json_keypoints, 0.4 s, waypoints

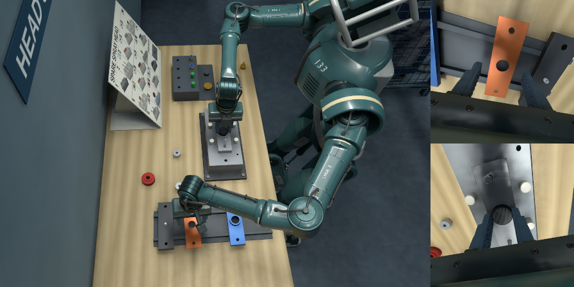R 387 85 103, 0 0 -100, -99 -10 0, 32. L 479 407 57, -1 0 -100, 99 15 -1, 66. Base. Camera 452 875 1179, -3 -56 -83, -100 -2 5
{"right": {"points": [386.8, 85.1, 223.4, 412.6, 87.4, 103.4, 361.0, 82.1, 103.4]}, "left": {"points": [480.2, 407.3, 176.5, 521.9, 413.6, 56.3, 437.0, 401.0, 56.8]}, "base": [0.0, 0.0, 0.000]}

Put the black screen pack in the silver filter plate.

{"right": {"points": [386.7, 85.1, 218.2, 397.0, 85.8, 98.2, 376.5, 83.7, 98.2]}, "left": {"points": [480.2, 407.2, 176.7, 522.0, 413.5, 56.4, 437.1, 400.9, 56.9]}}
